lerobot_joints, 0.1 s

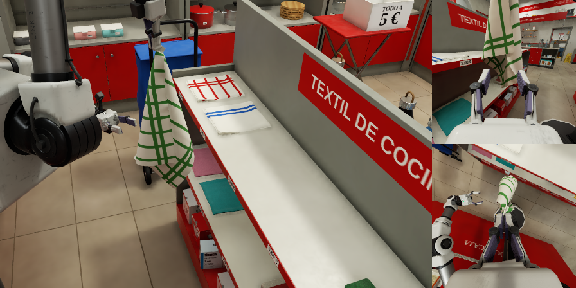R joints 168 -13 106 16 -54 -164, 504 -174 1266, 14 0 -99, -35 -94 -5, 2. L joints 76 -4 47 86 -103 29, 558 2 912, -23 -96 19, -97 23 0, 54. Torso joints 741. Camera -372 -755 1686, 74 33 -59, 43 -90 3
{"right_j1.pos": 167.7, "right_j2.pos": -13.4, "right_j3.pos": 106.1, "right_j4.pos": 15.6, "right_j5.pos": -53.7, "right_j6.pos": -163.9, "right_grip.pos": 2, "left_j1.pos": 75.9, "left_j2.pos": -3.6, "left_j3.pos": 46.7, "left_j4.pos": 86.1, "left_j5.pos": -103.4, "left_j6.pos": 29.3, "left_grip.pos": 56, "t1.pos": 741.5}

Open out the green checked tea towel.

{"right_j1.pos": 167.8, "right_j2.pos": -13.3, "right_j3.pos": 106.2, "right_j4.pos": 15.5, "right_j5.pos": -53.6, "right_j6.pos": -166.9, "right_grip.pos": 1, "left_j1.pos": 75.4, "left_j2.pos": -3.7, "left_j3.pos": 42.7, "left_j4.pos": 84.4, "left_j5.pos": -103.5, "left_j6.pos": 32.5, "left_grip.pos": 52, "t1.pos": 741.5}
